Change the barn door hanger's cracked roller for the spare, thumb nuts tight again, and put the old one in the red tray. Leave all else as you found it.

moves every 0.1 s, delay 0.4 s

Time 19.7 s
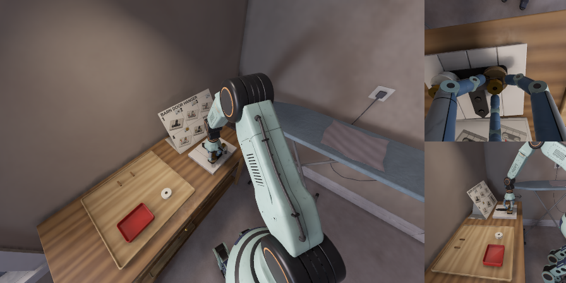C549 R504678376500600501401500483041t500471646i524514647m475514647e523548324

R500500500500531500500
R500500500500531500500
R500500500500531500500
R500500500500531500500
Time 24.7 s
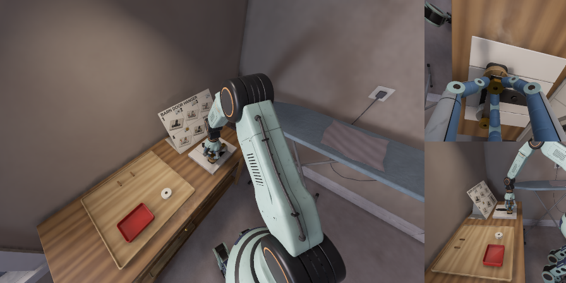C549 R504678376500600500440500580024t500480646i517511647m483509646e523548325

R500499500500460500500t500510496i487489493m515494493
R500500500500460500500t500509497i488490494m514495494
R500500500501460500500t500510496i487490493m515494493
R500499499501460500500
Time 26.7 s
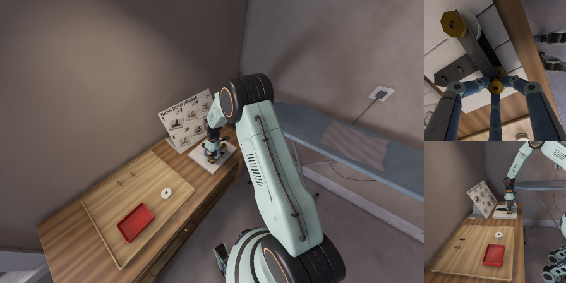C549 R504678376500600501482501402024t500480646i518510647m484510646e522548324

R500498500t500508497i488491494m512495495
Rt500507497i489492494m511496495
R500500500t500509496i487491493m512495494
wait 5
Rt500507497i489492495m510496496
hold
hold
Ri489494495m509494496
hold
hold
hold
hold
R500500500
hold
hold
Rt500504499i494497498m505497498
Rt500501500i499500500m501500500
Rt500498500i502501500m498501500
Rt500496500i504502500m496502500
Rt500492499i507504499m492504499
Rm493504500
Rt500496500i504502500m496503500
hold
hold
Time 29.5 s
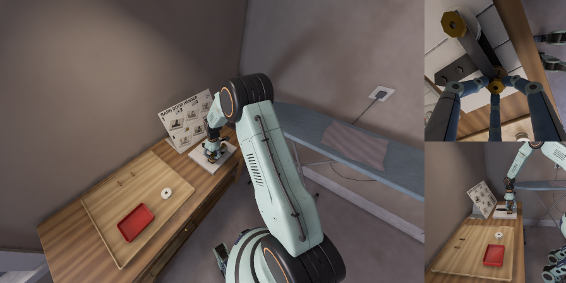C549 R504678376500600501482501402030t500477647i520512647m481511647e522548324

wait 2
R500500500500507500500
R500500500500519500500
R500500500500528500500
R500500500500531500500
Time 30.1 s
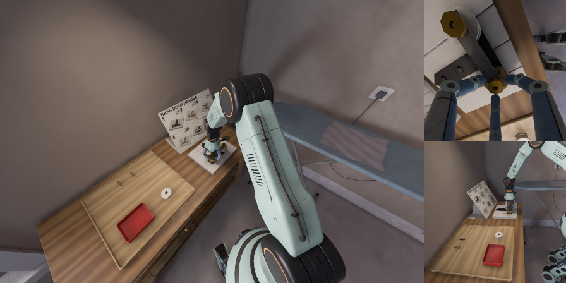C549 R504678376500600501482501402042t500472647i525515647m476514646e522548324

R501500500500531500500
R501500499500531500500
R500500499500531500500
R499500500500531500500
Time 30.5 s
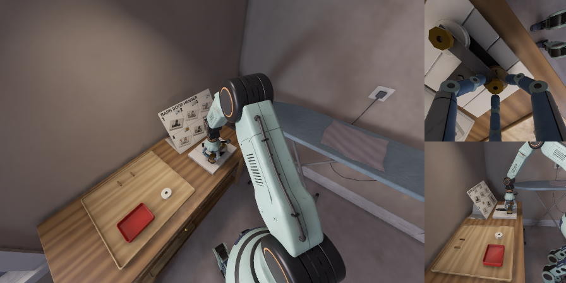C549 R504678376500600501454501411042t500472647i525515647m476514646e522548324

R500500501500531500500
R500500500500531501500
R500500500500531501500
R500500500499530500500
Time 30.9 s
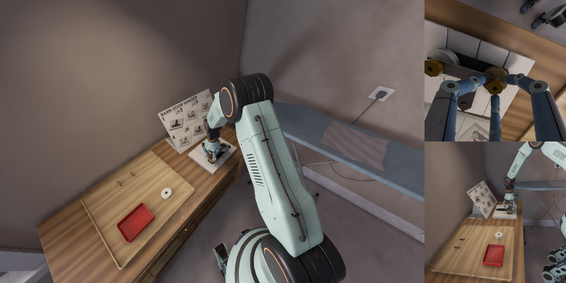C549 R504678376501600501419501442042t500472647i525515647m476514646e522548324

R500500500499530500500
R500500500500531500500
R500500500500531500500
R500500500500531500500
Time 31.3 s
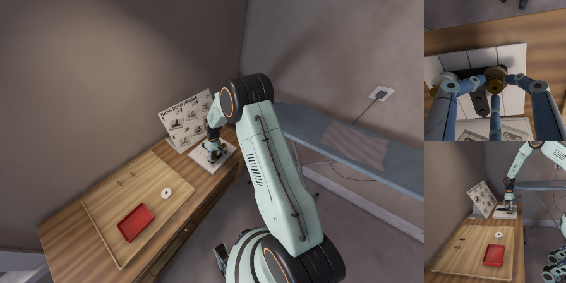C549 R504678376500600501401500485042t500472647i525515647m476514646e522548324

R501500500500531500500
R501500500500531500500
R500500501500531500500
R500500501500531500500
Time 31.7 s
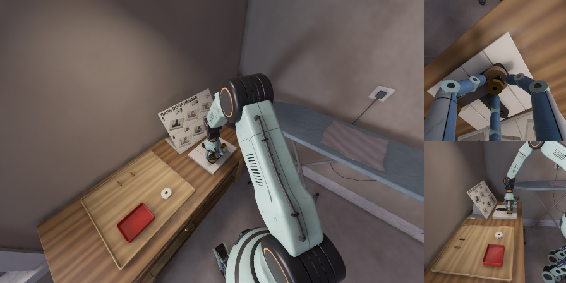C549 R504678376501600500405501530042t500472647i525515647m476514646e522548325

R500500500500530500500
R500500500500530500500
R500500500500531501500
R500500500500531501500
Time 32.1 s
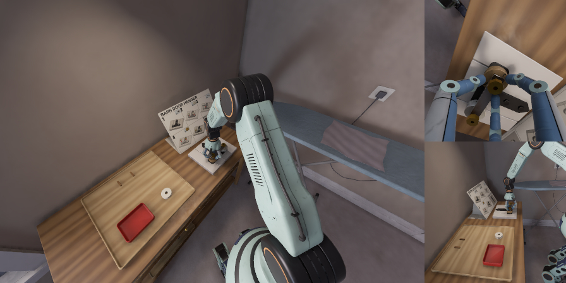C549 R504678376500600500429501570042t500472647i525515647m476514646e523548325

R500500500500531500500
R500500500500531500500
R500500500500531500500
R500500500500524500500
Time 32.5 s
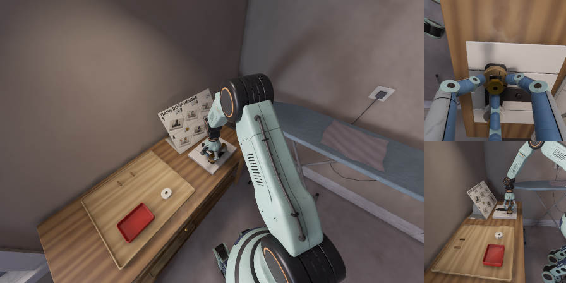C549 R504678376500600499467500595042t500472647i525515647m476514646e523548325

R500500500500512500500
hold
hold
hold
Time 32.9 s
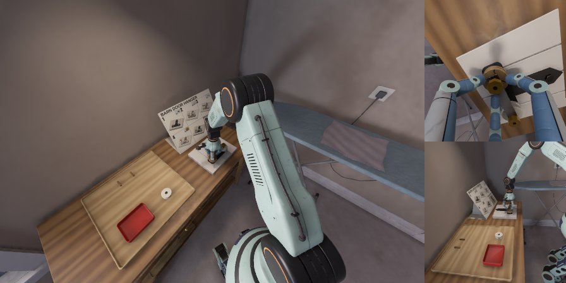C549 R504678376499600500512500599042t500472647i525515647m476514646e523548325

hold
R499500500
hold
R500500500
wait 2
Rt500505500i495497500m504498500
hold
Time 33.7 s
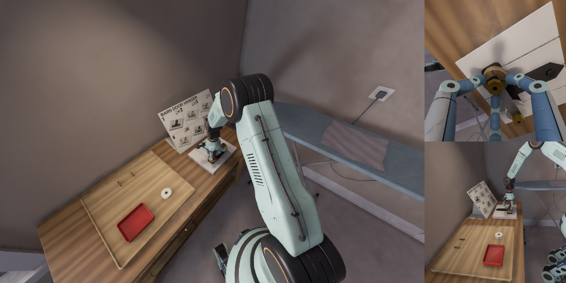C549 R504678376499600500518500598042t500472647i525515647m476514646e523548325

Rt500505500i495497500m504498500
Rt500505500i495497500m504497500
Rt500505500i495497500m504497500
Rt500505500i495497500m504497500
Rt500499500i495497500m504498500
Rt500504498i495497497m504498498
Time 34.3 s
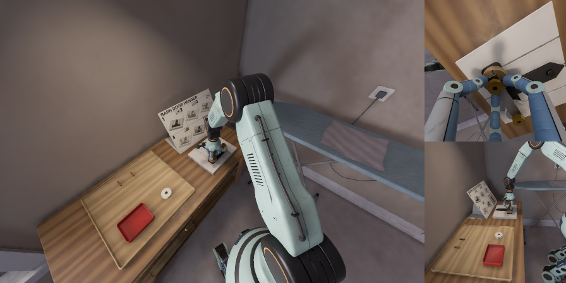C549 R504678376499600500518500598032t500477647i520512647m479512646e523548325

Rt500508496i490494494m509495495
Rt500513495i486492492m514492493
Rt500512495i486492492m514492493
Rm513493493
hold
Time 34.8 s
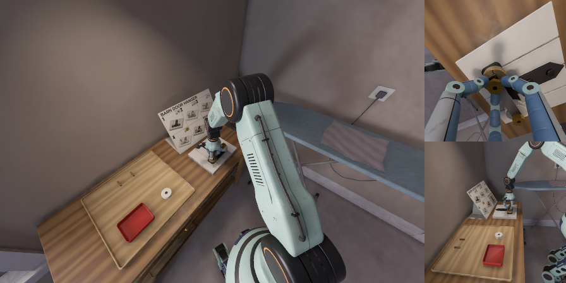C549 R504678376499600500518500598026t500479647i517510647m482510647e523548325

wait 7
R500500500500493500500
R500500500500481500500
R500499500500472500500
R500499500500469500500
R500500500500469500500
R500500500500469500500
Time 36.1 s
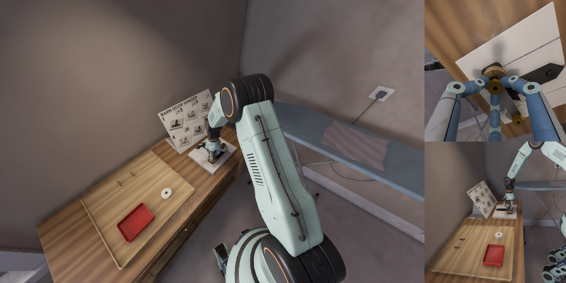C549 R504678376499600500514501599024t500480646i516510646m482509646e523548325

R500499500500469500500
R500499500500469500500
R500500500500469500500
R500500500500475500500i487490493m514495494
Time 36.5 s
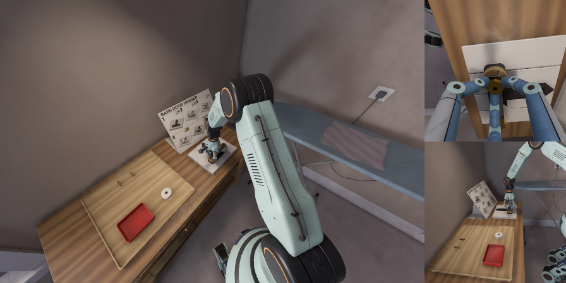C549 R504678376500600499471501596024t500480646i516510646m482509646e523548325

hold
hold
hold
hold
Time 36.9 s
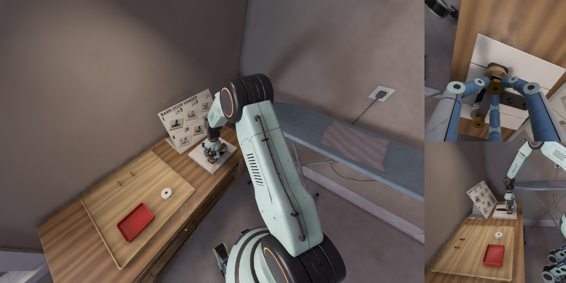C549 R504678376500600499431501572023t500480646i516510646m482509646e523548325

hold
R500499500
hold
R500498500
hold
R500500500
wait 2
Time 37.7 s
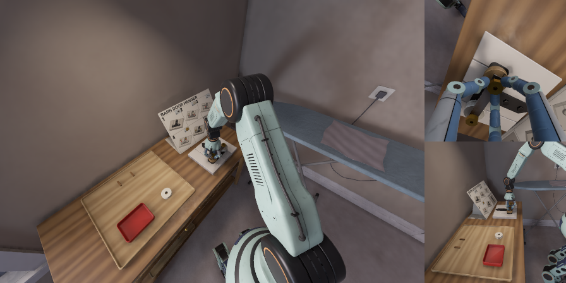C549 R504678376500600499424501565024t500480646i517510647m482510646e523548325

hold
hold
hold
hold
hold
hold
Ri486492492m513493493
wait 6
R500500500
hold
hold
Rt500506498i493496497m507497497
Rt500499500i499500500m501500500
Rt500498500i502501500m498501500
Rt500496500i503502500m497502500
Rt500493500i507504500m494504500
Rt500493500i507504500m494504500
Rt500496500i505502500m496503500
hold
hold
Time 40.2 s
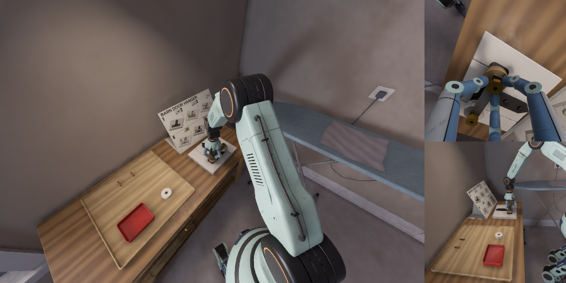C549 R504678376500600499424501565030t500477647i519512647m480511646e523548325

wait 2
Rt500505500i495497500m504498500
hold
Rt500505500
Rt500505500i495497500m504498500
Rt500505500i495497500m504498500
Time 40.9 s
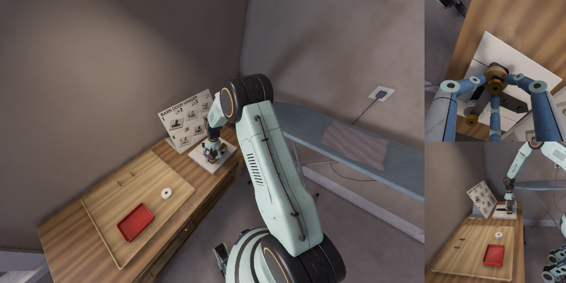C549 R504678376500600499424501565041t500471647i525514647m475514646e523548325

Rt500505500i495497500
Rt500500499i499499500m504498501
Rt500503499i497498498m502499499
Rt500506497i493495496m506497497
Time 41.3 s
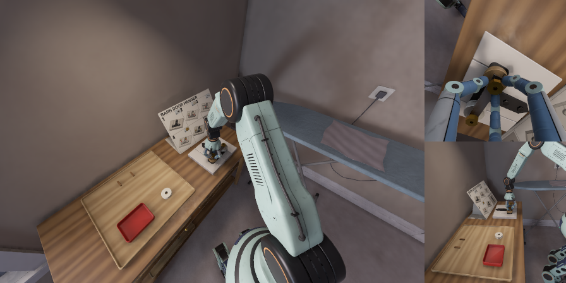C549 R504678376500600499424501565029t500478647i519511647m480512646e523548325

Rt500510496i488493494m510494494
Rt500510496i487493494m510494495
Ri488493494
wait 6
R500499500500496500500
R500499500500490500500
R500500500500486500500
R500500500500485500500
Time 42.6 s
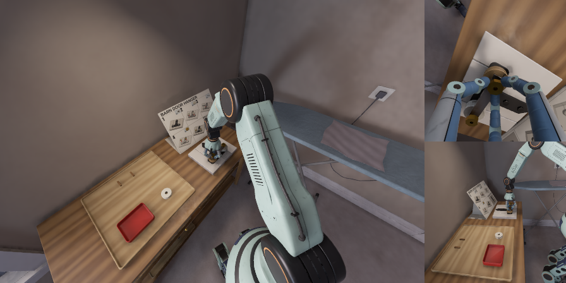C549 R504678376500600499424501565024t500480646i517510647m482510646e523548325

R500499500500485500500
R500499500500484500500
R500500500500484500500
R500500500500485500500i489492494m511496495
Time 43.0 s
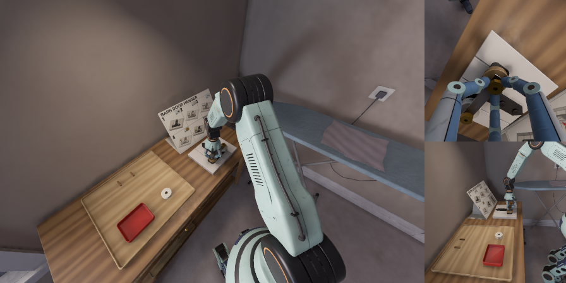C549 R504678376500600499415501552024t500480646i516510647m482509646e523548325

R500499500500485500500
R500499500500484501500
R500500500500484501500
R500500500500485500500
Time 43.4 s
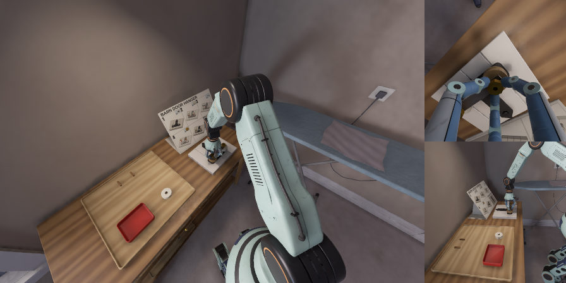C549 R504678376500600499405501531024t500480646i516510646m482509646e523548325

R500499500500485500500
R500499500500485500500
R500500500500485500500
R500500500500484500500
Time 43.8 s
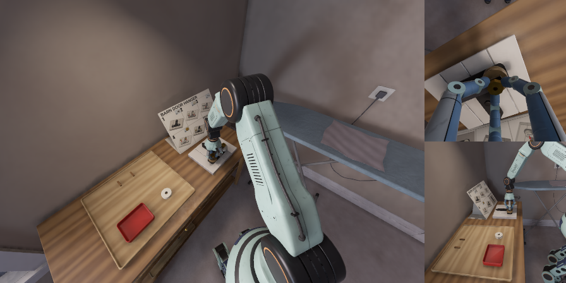C549 R504678376500600499400500508024t500480646i517510646m482510646e523548325

R500499500500484500500
R500499500500485500500
R500500500500488500500
hold
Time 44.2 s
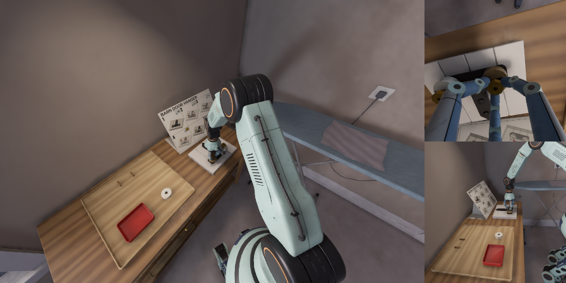C549 R504678376500600499401500485024t500480646i517510646m482510646e523548325

hold
hold
R500499500500493500500
R500499500500481501500
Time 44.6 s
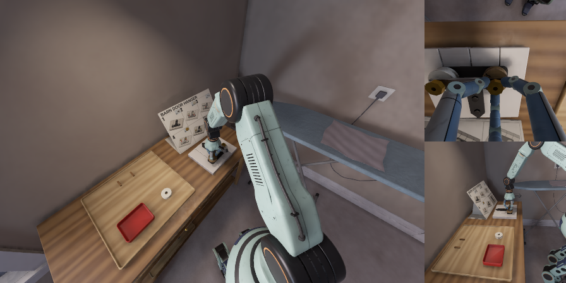C549 R504678376500600499406500466024t500480646i517510646m482510646e523548325

R500500500500472501500
R500500500500469500500
R500499500500469500500i489491494m511496495
R500499500500469500500
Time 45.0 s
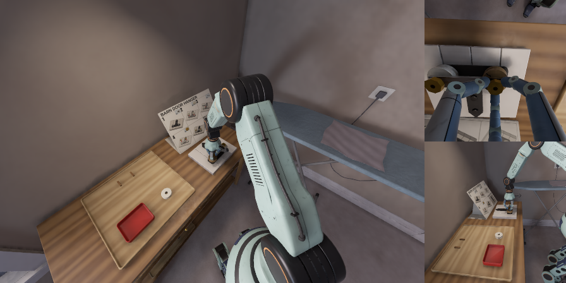C549 R504678376500600499409500459024t500480646i517510647m482510646e523548325

R500500500500469501500
R500500500500469501500
R500499500500469500500
R500499500500476500500
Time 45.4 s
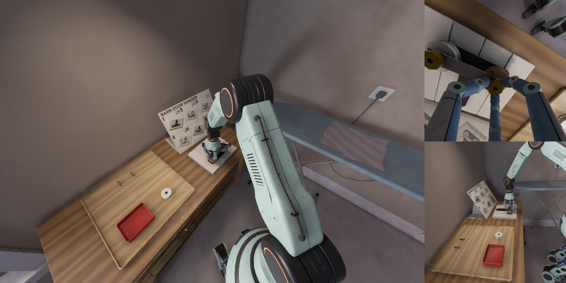C549 R504678376500600499436499423024t500480646i517510647m482510646e523548325

R500500500500488500500
hold
hold
hold
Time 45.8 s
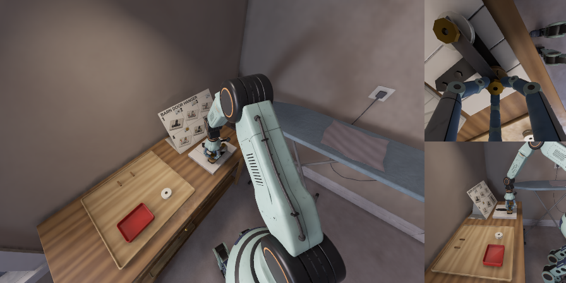C549 R504678376500600499472499404024t500480646i517510647m482510646e523548325

hold
R500499500
hold
R500499500
R500498500
hold
R500500500
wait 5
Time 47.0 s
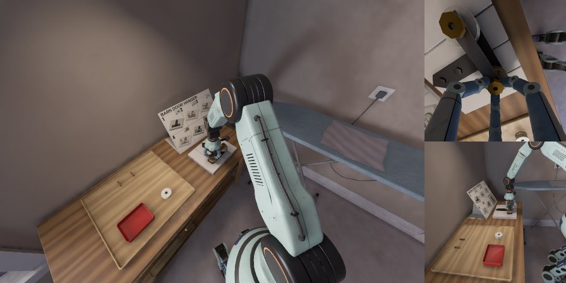C549 R504678376500600499482499402025t500480646i517511647m482510646e523548325

hold
hold
hold
Ri488493494m510494495
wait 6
R500500500
hold
hold
Rt500506498i492495497m507496497
Rt500501499i498499499m502499499
Rt500498500i501501500m499501500
Rt500496500i503502500m497502500
Rt500496500i503502500m497502500
hold
Ri503501500
Rt500499500
hold
hold
R500500500500504500500
R500500500500515500500
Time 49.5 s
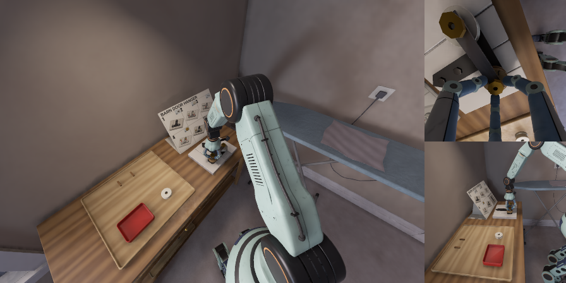C549 R504678376500600499482499402034t500475646i521513647m478512646e523549325

R500500500500526500500
R500500500500530500500
R500500500500531499500
R500500500500531499500
R500500500500531500500
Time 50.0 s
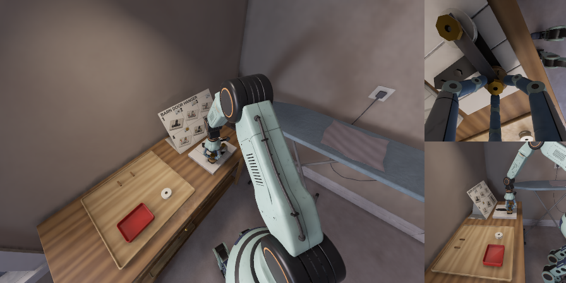C549 R504678376500600499473499404035t500475646i522513647m478512646e523549325

R500500500500531500500
R500500500500531500500
R499500499500531500500
R500500499500531500500
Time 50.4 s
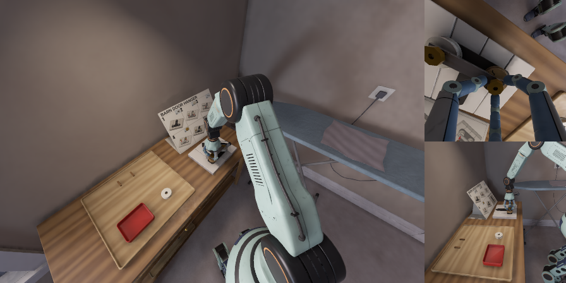C549 R504678376500600499432500426035t500475646i522513647m478512646e523549325

R500500500500530500500
R500500500500530500500
R500500500500531500500
R500500500500531500500
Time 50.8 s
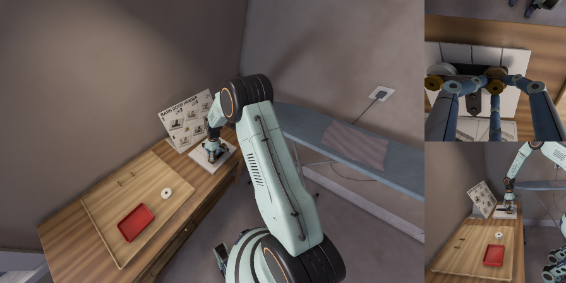C549 R504678376500600499406500465035t500475646i522513647m478512646e523548325

R500500500499531499500
R500500500499531499500
R500500500500531500500
R500500500500531500500
